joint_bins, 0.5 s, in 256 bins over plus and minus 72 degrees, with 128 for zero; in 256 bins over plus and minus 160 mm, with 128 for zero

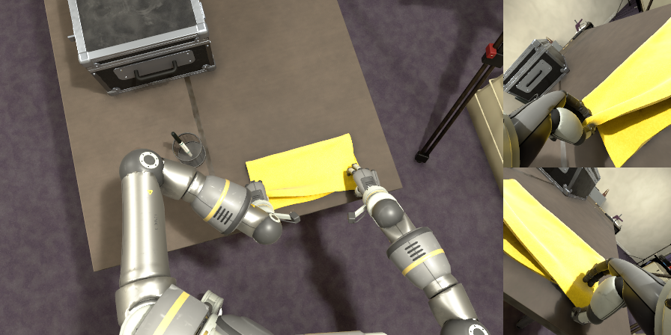R joints 104 30 -94 82 -129 31 -154, 764 -30 17, 5 6 -100, 74 67 8, 43, tips 13 11 104, 20 67 105, 6 67 105, -8 34 55, -18 32 50. L joints 110 44 -111 124 29 -100 136, 594 187 49, 3 3 -100, -70 -71 -4, 1, tips 14 -36 102, 19 -50 105, 5 -49 104, -8 -36 47, -18 -35 43. Torso joints 82. Camera 451 115 1181, 17 11 -98, 50 -87 -1

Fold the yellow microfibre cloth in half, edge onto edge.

134 121 124 120 143 136 120 95 128 133 128 128 124 128 128 122 128 128 128 128 128 128 128 128 128 128 128 128 128 128 0 128 128 128 128 128 128 128 128 128 128 128 128 128 128 128 128
